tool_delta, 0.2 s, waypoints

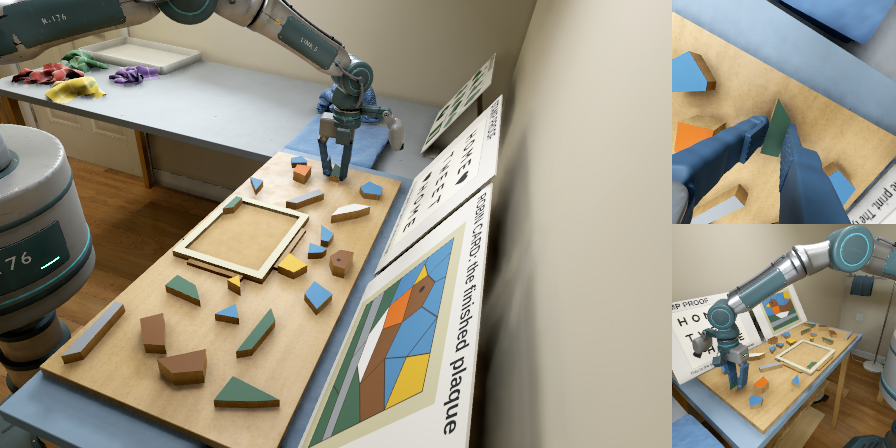R 58 523 956, -1 100 0, 99 1 -14, 21. Camera 554, 5 58 81, 100 -9 0

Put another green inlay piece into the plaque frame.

R501500492500500500497
